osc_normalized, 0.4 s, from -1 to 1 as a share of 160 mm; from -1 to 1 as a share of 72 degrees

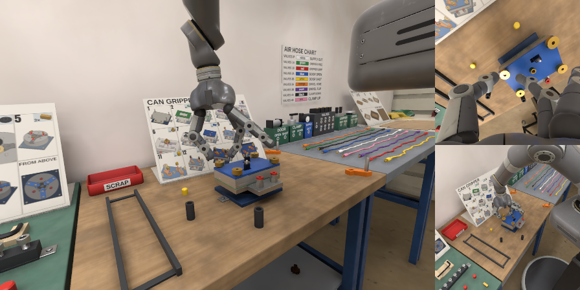R 427 263 116, -2 -9 -100, -30 -95 9, 34, tips 0 -30 176, 30 125 157, 0 28 178, -30 124 157. Base. Camera -57 367 241, 96 -19 -22, -21 -98 -6

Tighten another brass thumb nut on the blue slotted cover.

[-0.014, 0.019, -0.017, 0.002, -0.002, 0.033, 0.55, 0.000, 0.000, 0.000, 0.000, 0.000, 0.000, 0.000, 0.000, 0.000, 0.000, 0.000, 0.000, 0.000, 0.000, 0.000]
